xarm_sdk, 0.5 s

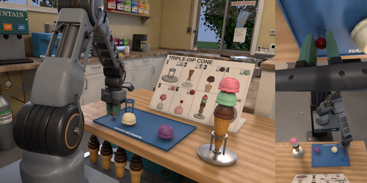R 469 152 37, 0 0 -100, 0 -100 0, 20. Base. Camera -215 -395 374, 82 51 -26, 54 -84 4
arm.set_servo_cartesian([468.7, 151.7, 37.4, 180.0, 0.0, 0.1])
arm.set_gripper_position(178)
base.move(0.0, 0.0, 0.0)

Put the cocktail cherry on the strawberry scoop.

arm.set_servo_cartesian([467.2, 141.8, 109.5, 180.1, 0.0, 0.0])
arm.set_gripper_position(158)
base.move(0.2, 0.0, 0.0)
